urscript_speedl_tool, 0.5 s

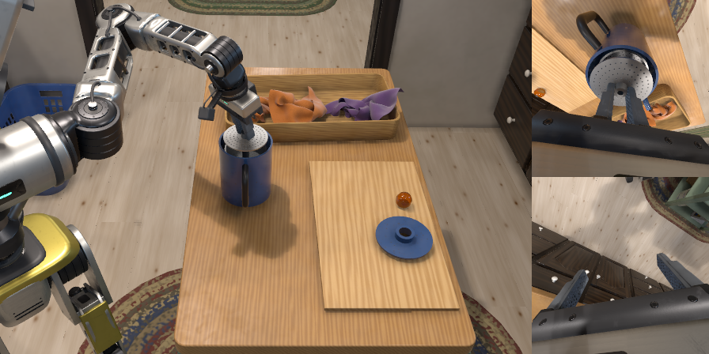R -499 650 191, 0 100 0, 74 0 67, 110. L -32 745 971, 19 97 17, -66 0 75, 19. Base. Camera 926, 1 67 74, 100 -2 0

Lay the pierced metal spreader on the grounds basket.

speedl(in_tool([0.000, 0.000, 0.000, 0.00, 0.00, 0.00]), a=5) # right
rq_move(0) # right
speedl(in_tool([0.012, 0.002, 0.049, 0.00, 0.00, 0.00]), a=5) # left
rq_move(230) # left
set_base([0.000, 0.000, 0.000])
